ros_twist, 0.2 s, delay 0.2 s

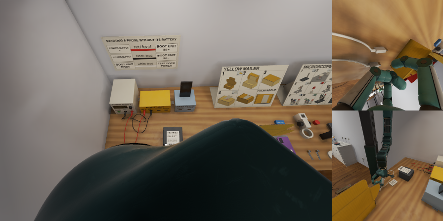R -29 -413 45, -37 -49 -79, -48 -63 61, 28, tips 0 29 105, 16 9 136, -16 9 137. Base. Head -42 62. Camera 78 -44 900, 35 -31 -88, -67 -74 0

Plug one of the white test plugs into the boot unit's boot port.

twist: {linear: {x: -0.004, y: 0.016, z: -0.015}, angular: {x: 0.00, y: 0.00, z: 0.21}}
gripper: {position: 0.028}
thumb: {thumb_x: 0.000, thumb_y: 0.000, thumb_z: 0.000}
index: {index_x: 0.000, index_y: 0.000, index_z: 0.000}
middle: {middle_x: 0.000, middle_y: 0.000, middle_z: 0.000}
cmd_vel: {linear: {x: 0.000, y: 0.000}, angular: {z: 0.00}}
head: {pan: 0.00, tilt: 0.00}
